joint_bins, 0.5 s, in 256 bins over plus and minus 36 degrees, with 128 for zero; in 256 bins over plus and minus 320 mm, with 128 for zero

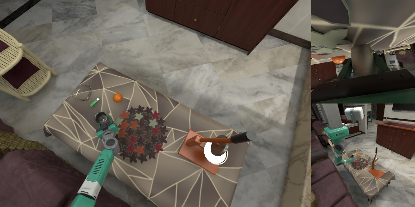R joints 49 -31 -55 74 55 -36 -106, 274 417 39, 45 76 -47, -86 50 0, 59. Torso joints 23. Base. Camera 249 28 883, 31 18 -93, 50 -87 0

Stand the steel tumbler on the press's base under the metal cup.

101 99 177 195 105 108 155 114 128 128 128 128
